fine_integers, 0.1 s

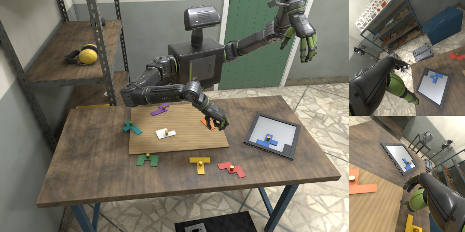R 500 -143 954, 2 2 -100, 44 90 3, 29, tips 15 25 125, 24 69 125, 6 69 125, -10 40 66, -21 39 60. L 532 149 1265, 0 -1 -100, -100 0 0, 96, tips 15 12 123, 21 -106 124, 4 -106 125, -13 -107 122, -28 -104 102. Base. Camera 1163 -614 1687, -71 29 -64, 39 92 -1
50041,-14251,95418,7105,30432,364,2897,1472,2513,12465,2417,6944,12548,642,6876,12536,-971,4029,6558,-2143,3917,5962,53176,14944,126482,22154,-22161,48,9600,1505,1197,12309,2110,-10565,12424,398,-10618,12530,-1254,-10691,12154,-2812,-10440,10220,0,0,0

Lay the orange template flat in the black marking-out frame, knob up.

48065,-19220,95141,6008,30797,127,2891,1487,2516,12467,2413,6940,12550,643,6891,12512,-972,4032,6572,-2107,3927,5905,53204,14947,126460,22145,-22152,64,9600,1501,1196,12309,2112,-10564,12424,398,-10618,12530,-1256,-10691,12154,-2814,-10439,10221,-2,-4,4
